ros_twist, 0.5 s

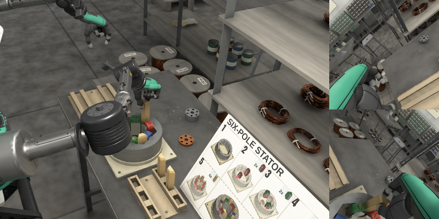R 579 32 967, 3 0 -100, 88 47 2, 4, tips 15 33 124, 16 58 125, 6 45 63, -10 42 56, -22 42 51. L 527 335 1066, 0 0 -100, -100 -1 0, 33, tips 15 -14 124, 15 -79 126, 7 -44 74, -10 -40 66, -22 -40 59. Camera 132 -879 1742, 39 68 -62, 88 -47 4

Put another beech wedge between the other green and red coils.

right_twist: {linear: {x: -0.002, y: -0.001, z: -0.094}, angular: {x: 0.00, y: 0.00, z: 0.00}}
right_gripper: {position: 0.000}
right_thumb: {thumb_x: 0.000, thumb_y: 0.000, thumb_z: 0.000}
right_index: {index_x: 0.000, index_y: 0.000, index_z: 0.000}
right_middle: {middle_x: 0.000, middle_y: 0.000, middle_z: 0.000}
right_ring: {ring_x: 0.000, ring_y: 0.000, ring_z: 0.000}
right_little: {little_x: 0.000, little_y: 0.000, little_z: 0.000}
left_twist: {linear: {x: 0.000, y: 0.000, z: 0.000}, angular: {x: 0.00, y: 0.00, z: 0.00}}
left_gripper: {position: 0.033}
left_thumb: {thumb_x: 0.000, thumb_y: 0.000, thumb_z: 0.000}
left_index: {index_x: 0.000, index_y: 0.000, index_z: 0.000}
left_middle: {middle_x: 0.000, middle_y: 0.000, middle_z: 0.000}
left_ring: {ring_x: 0.000, ring_y: 0.000, ring_z: 0.000}
left_little: {little_x: 0.000, little_y: 0.000, little_z: 0.000}
